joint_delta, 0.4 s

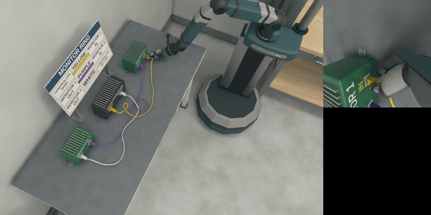R joints 64 66 92 -30 159, 361 -626 47, 62 -79 -5, -25 -14 -96, 0, tips 13 37 123, 15 61 126, 7 45 63. Torso joints 713. Base. Camera 1341 -137 1454, -43 -16 -89, -41 91 3

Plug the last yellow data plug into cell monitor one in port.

R508511463515497499t506529486i506469485m500500500 B500500500
